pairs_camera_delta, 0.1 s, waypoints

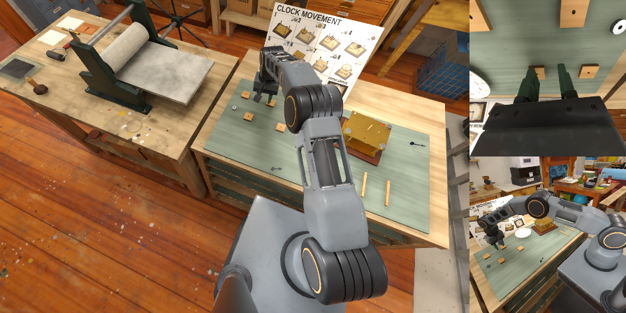R 123 -246 849, 0 45 90, -97 -22 11, 34. Base. Camera 729, 0 -44 -90

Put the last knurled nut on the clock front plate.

position x=-82 y=+7 z=+15 rotation rx=-0.1 ry=-13.6 rz=-27.7 | base forward=+1 left=+0 turn_left=+0.0
